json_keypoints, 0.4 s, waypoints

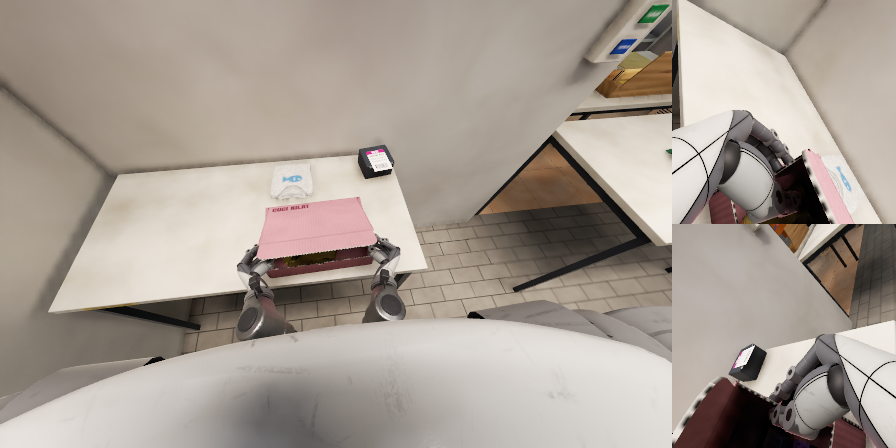R 421 -154 117, 90 39 -20, 34 -91 -25, 1, tips 16 37 134, 25 53 135, 7 55 134, -11 55 130. L 415 151 129, 84 -44 -32, -35 -89 30, 30, tips 15 -28 135, 25 -74 136, 7 -75 135, -12 -74 131. Base. Camera 119 -8 723, 51 -7 -86, -13 -99 0
{"right": {"points": [313.6, -201.6, 141.5, 417.6, -145.1, 119.7, 424.7, -163.8, 114.4], "thumb": [16.3, 37.1, 134.3], "index": [24.6, 52.7, 135.1], "middle": [6.9, 55.2, 134.2], "ring": [-11.0, 54.5, 130.3]}, "left": {"points": [313.7, 203.1, 167.1, 405.9, 128.4, 136.3, 423.4, 172.9, 121.4], "thumb": [14.8, -27.9, 134.6], "index": [25.2, -73.8, 136.1], "middle": [6.5, -74.5, 135.5], "ring": [-11.7, -74.2, 131.2]}, "base": [0.0, 0.0, 0.000]}

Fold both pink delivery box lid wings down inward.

{"right": {"points": [312.7, -202.0, 140.9, 416.4, -144.9, 118.8, 423.3, -163.0, 113.7], "thumb": [15.3, 50.1, 130.6], "index": [23.5, 48.4, 134.0], "middle": [6.2, 49.6, 131.4], "ring": [-11.0, 54.6, 130.2]}, "left": {"points": [292.9, 255.6, 184.0, 380.5, 177.2, 149.1, 400.9, 221.6, 136.9], "thumb": [14.9, -27.5, 134.6], "index": [24.5, -74.5, 136.1], "middle": [6.5, -74.0, 135.2], "ring": [-11.7, -74.7, 131.2]}, "base": [-0.1, -0.2, 0.000]}
